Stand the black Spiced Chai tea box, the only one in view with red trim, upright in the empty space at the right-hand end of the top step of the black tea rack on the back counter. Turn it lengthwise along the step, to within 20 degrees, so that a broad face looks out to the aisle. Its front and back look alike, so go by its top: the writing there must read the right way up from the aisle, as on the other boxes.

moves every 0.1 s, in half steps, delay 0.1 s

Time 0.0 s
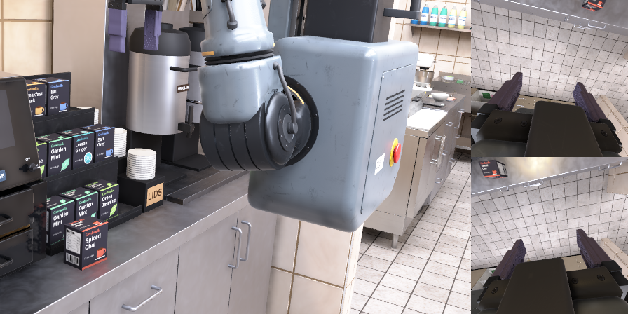C515 R493537643500600500545500589094e556472601 L451527531500600500545500589095e482458452

hold
B499499502
B497496508
B495491515
B493487523
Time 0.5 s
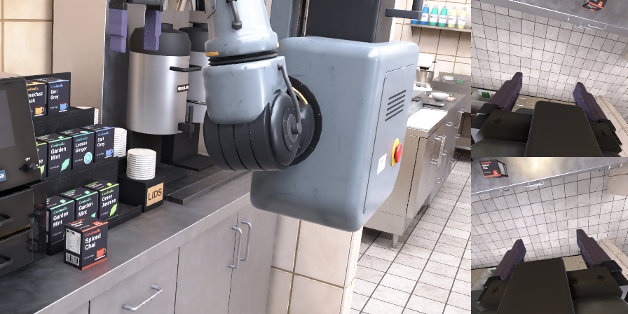C515 R492537643500600500544500590094e555472601 L451527530500600500544500590095e483458452

B490483530
B488479537
B486475544
B484471550
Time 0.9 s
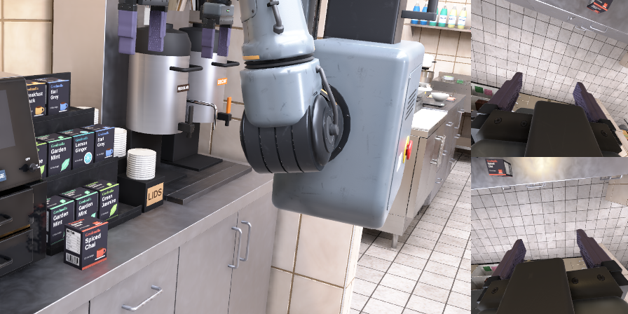C515 R484537642500600500535500594094e552472607 L456527527500600500535500594095e494458451

B482468556
B480465561
B479462566
B479459570
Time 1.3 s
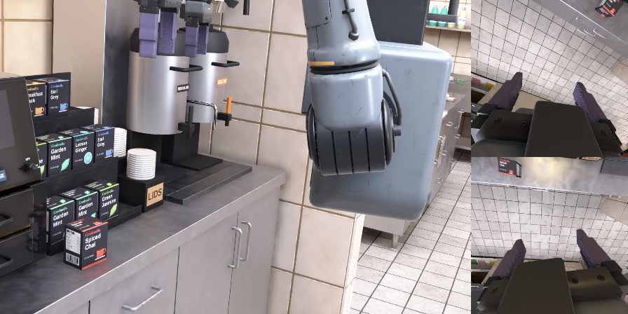C515 R472537640500600500517500599094e545472617 L464527521500600500517500598095e514458454

B478457574
B477456577
B476455579
B475453581
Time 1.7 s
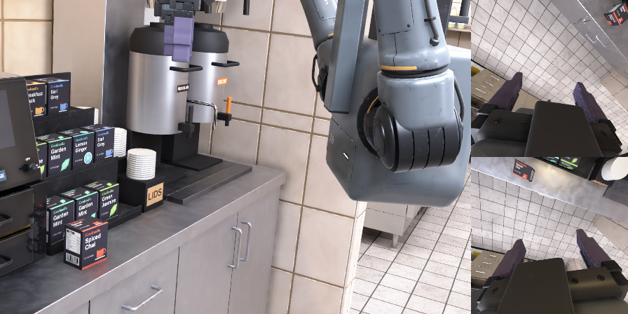C515 R456537634500600500494500600094e533472628 L476527516500600500494500600095e540458462

B475453581
B476453581
B476453581
B476454580
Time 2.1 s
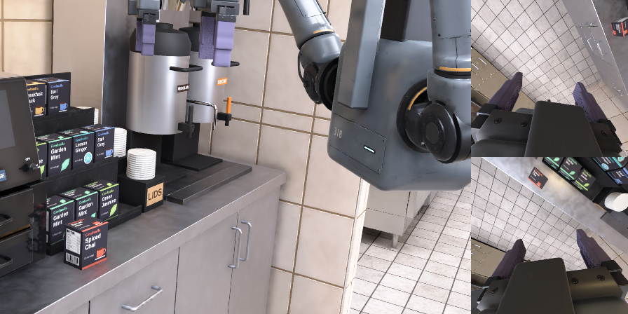C515 R441537623500600500469500595094e517472636 L490527514500600500469500595095e565458477

B476455577
B477457575
B478459572
B480461567
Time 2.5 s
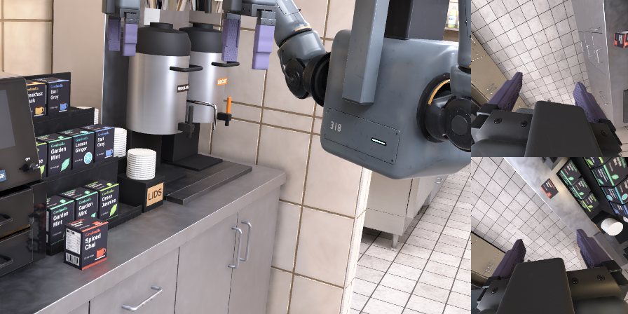C515 R430537610500600500447500585094e500472641 L503527515500600500448500585095e585458498

B481464563
B482467558
B483471552
B485474546
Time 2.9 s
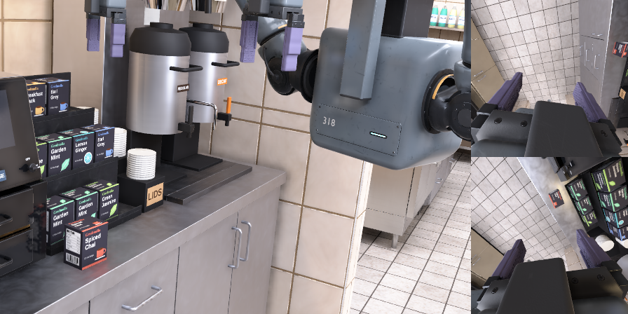C515 R423537597500600500432500574094e486472641 L513527519500600500432500574095e597458518

B487477539
B489482532
B491489525
B493496518
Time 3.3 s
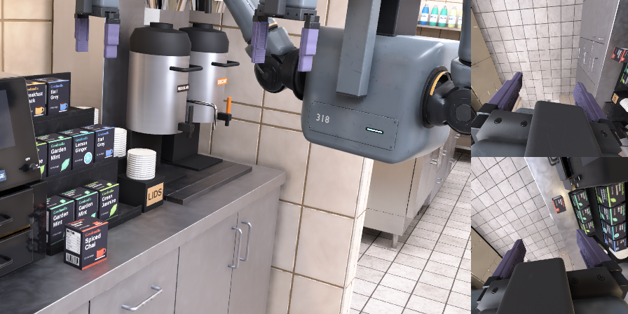C515 R420537589500600500424500565094e477472640 L519527522500600500424500565095e603458532

B496499511
hold
hold
hold
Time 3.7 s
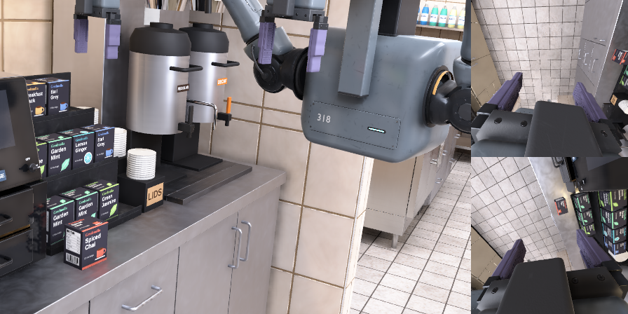C515 R421537586500600500422500563094e476472638 L521527521500600500423500563095e606458535

hold
R499512502500500500494e502500505
R499528506e500502512
R496552511500498500500e485514526
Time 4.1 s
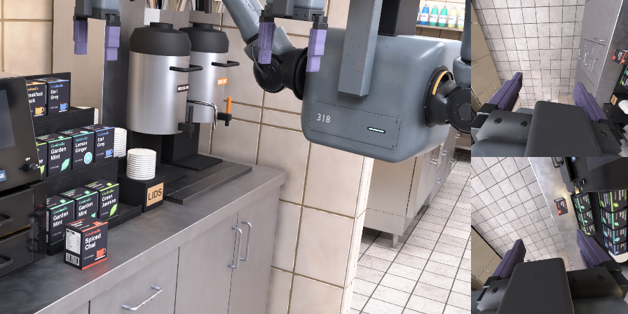C515 R421539586500600500422500563094e476472639 L521527521500600500423500563095e606458535

R494574515500496500504e470530536
R494594519e462542543
R494606522500496500500e462548543
R493610524e462550538
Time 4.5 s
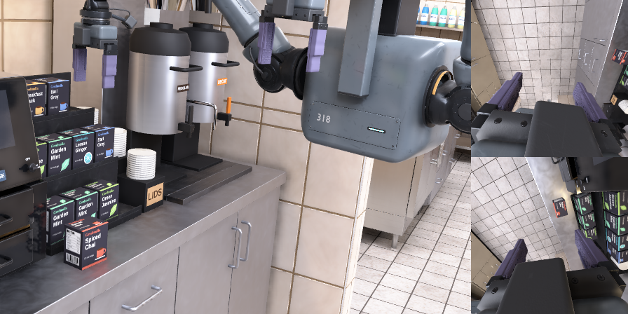C515 R420557590500600500421500561088e470478646 L521527521500600500423500563095e606458535

R491610525500496500500e463550532
R492610523e467550525
R492610523499496502500
R489610524499496502500
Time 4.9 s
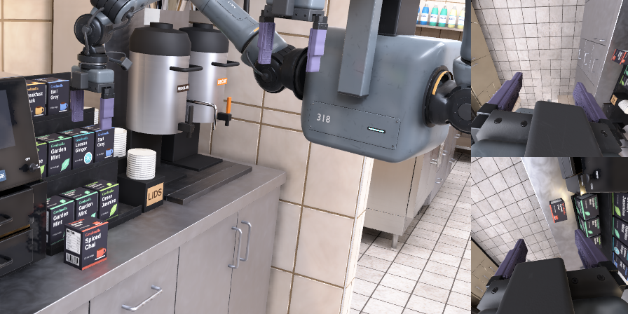C515 R418582595500600500419500559088e462489652 L521527521500600500423500563095e606458535

R489610524500496500500
R490610522500496500500
R489610524499496502500
R489610524499496502500
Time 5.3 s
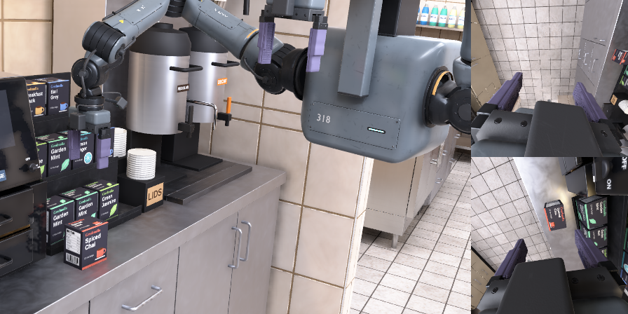C515 R416606601500600500417500557088e455501654 L521527521500600500423500563095e606458535

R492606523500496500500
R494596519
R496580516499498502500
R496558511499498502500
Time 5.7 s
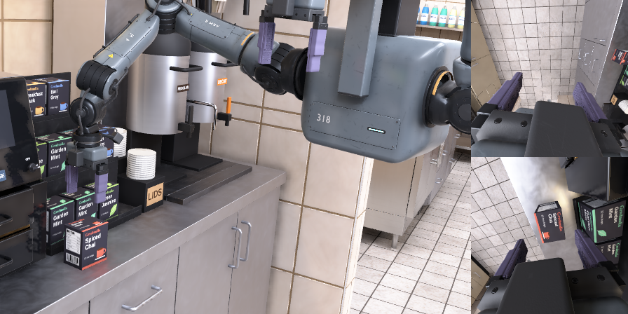C515 R414629605500600500416500554088e450512653 L521527521500600500423500563095e606458535

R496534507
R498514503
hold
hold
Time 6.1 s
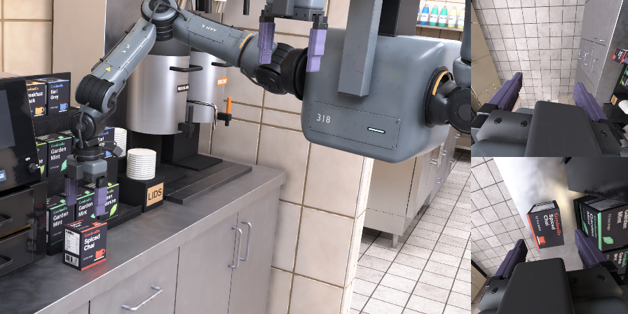C515 R414636607500600500416500554088e448516652 L521527521500600500423500563095e606458535

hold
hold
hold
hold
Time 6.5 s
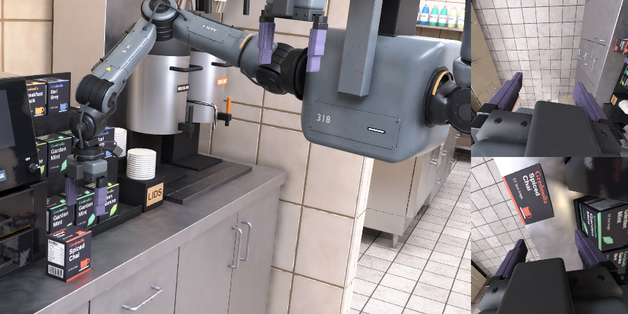C515 R414636607500600500416500554088e448516652 L521527521500600500423500563095e606458535

R498502492500498500500
R496506479500496500500
R489510462500492500500
R486516448500488500500
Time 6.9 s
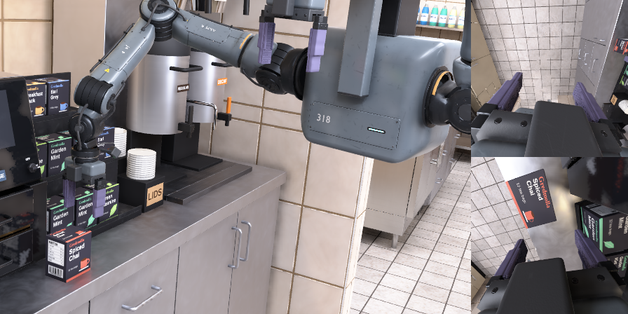C515 R413637604500600500415500552088e447516649 L521527521500600500423500563095e606458535

R486526444500488500500
R487540449500490500500
R493552471
R499554490498498499500
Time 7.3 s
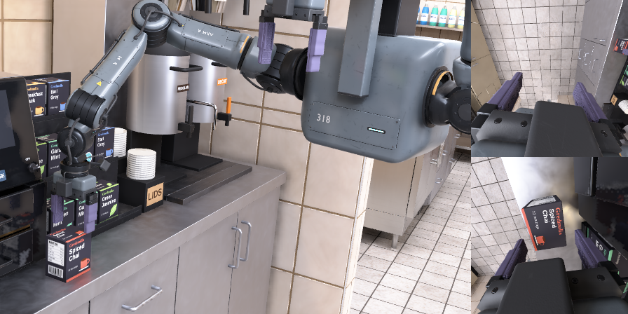C515 R410644592500600500411500545088e444519635 L521527521500600500423500563095e606458535

R500542500e496518475
R500526500e500502472
R500510500
hold
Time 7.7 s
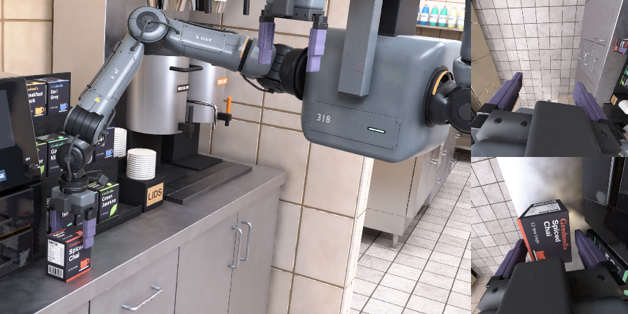C515 R410652592501600500410501544088e443524628 L521527521500600500423500563095e606458535

hold
hold
R500500500500500500497
R500500500
hold
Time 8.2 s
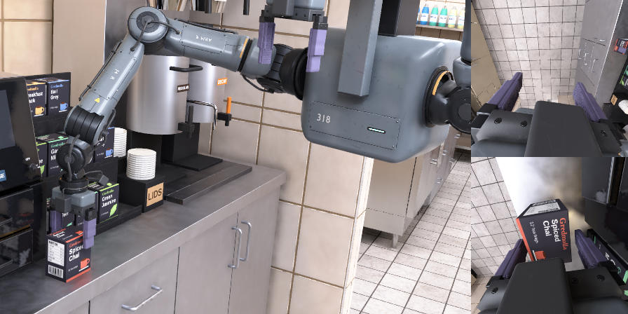C515 R410652592500600499410501544088e443524628 L521527521500600500423500563095e606458535

R500500500500500500497
hold
R500500500500500500497
hold
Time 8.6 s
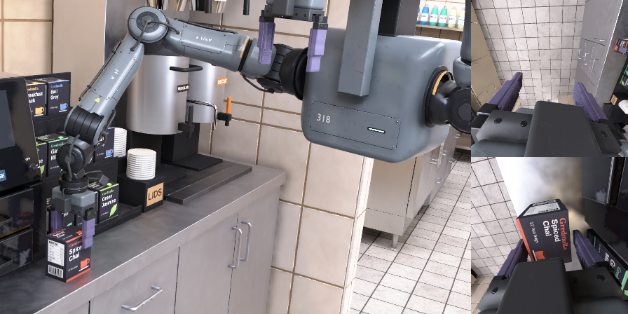C515 R410652592500600499410501544079e443524628 L521527521500600500423500563095e606458535

R500500500500500500497
hold
R500500500500500500497
hold
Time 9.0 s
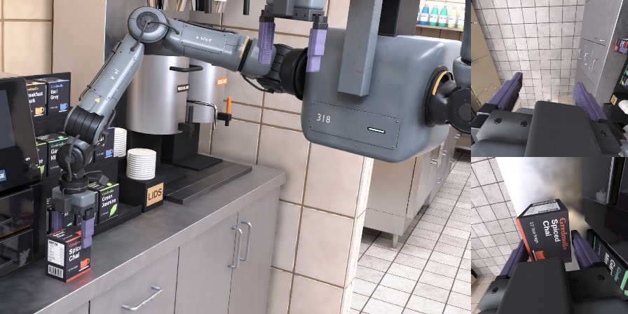C515 R410652592500600499410501544073e443524628 L521527521500600500423500563095e606458535

R500500500500500500497
hold
R500500500500500500497
hold
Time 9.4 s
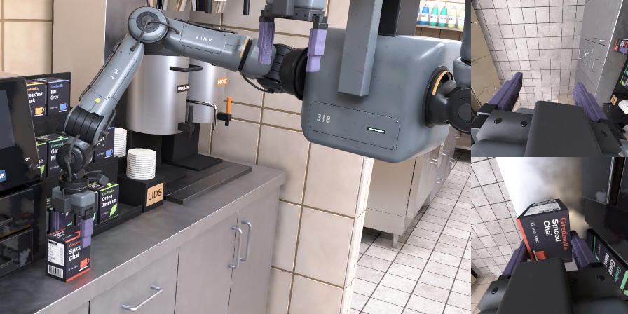C515 R410652592500600499410501544070e443524628 L521527521500600500423500563095e606458535

R500500500500500500497
R500498500500500500497
R500488500500500500497
R502472501
R508446507500500500497
R513424517
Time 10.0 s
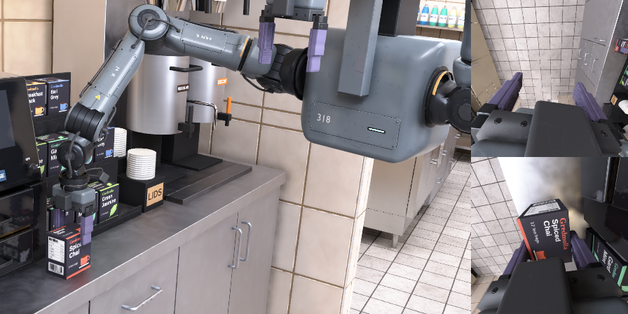C515 R410649592500600499410501544069e444522629 L521527521500600500423500563095e606458535

R512412539
R509412562
R501414579
R495418587e539454582
